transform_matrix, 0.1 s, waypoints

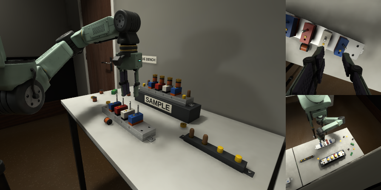R 565 -117 1012, 4 0 -100, 37 -93 2, 35. Base. Camera 249 -551 1175, 63 71 -32, 75 -66 1
matrix: 0.927 0.374 0.039 0.565 0.374 -0.927 -0.002 -0.117 0.035 0.016 -0.999 1.012; gripper: 0.035
base: 0.000 0.000 0.000

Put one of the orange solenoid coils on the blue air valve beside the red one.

matrix: 0.549 0.833 0.071 0.534 0.832 -0.552 0.055 -0.077 0.085 0.029 -0.996 1.002
